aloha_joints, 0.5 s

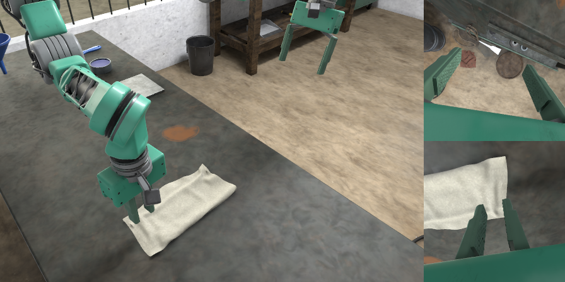R joints 6 8 22 74 132 132 119, 510 -285 52, 0 0 -100, 12 -99 0, 26. L joints 11 -22 76 59 143 147 37, 455 242 181, 4 -34 -94, -99 -15 1, 100. Torso joints 414. Camera 942 -463 606, -59 49 -64, 65 76 -1
[0.198, -0.391, 1.318, 1.032, 2.487, 2.566, 0.640, 0.96, 0.096, 0.148, 0.387, 1.289, 2.304, 2.299, 2.082, 0.25, 0.414]

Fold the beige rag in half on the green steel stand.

[0.196, -0.390, 1.318, 1.032, 2.487, 2.565, 0.642, 0.96, 0.103, 0.169, 0.308, 1.261, 2.396, 2.166, 2.259, 0.25, 0.414]
